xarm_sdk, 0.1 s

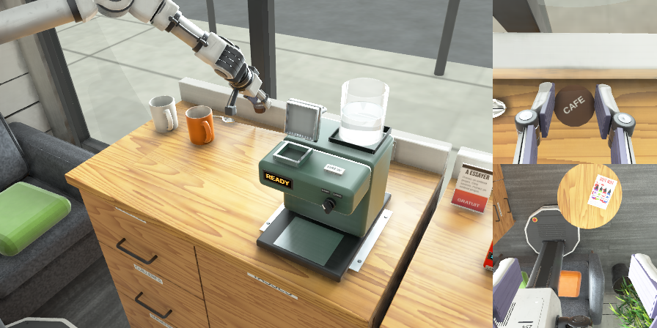R 564 -247 648, 0 0 -100, 0 -100 0, 96. L 450 865 103, 2 60 -80, 100 -4 0, 38. Camera 1096 -90 710, -49 65 -59, 82 56 -6
right.set_servo_cartesian([564.5, -246.8, 647.7, 179.9, 0.1, 0.0])
right.set_gripper_position(850)
left.set_servo_cartesian([449.6, 864.9, 103.5, -179.9, -37.0, 87.9])
left.set_gripper_position(338)

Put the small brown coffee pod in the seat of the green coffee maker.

right.set_servo_cartesian([564.3, -246.6, 647.9, 180.0, 0.0, 0.0])
left.set_servo_cartesian([450.6, 861.8, 108.9, -179.9, -37.0, 87.9])
left.set_gripper_position(287)
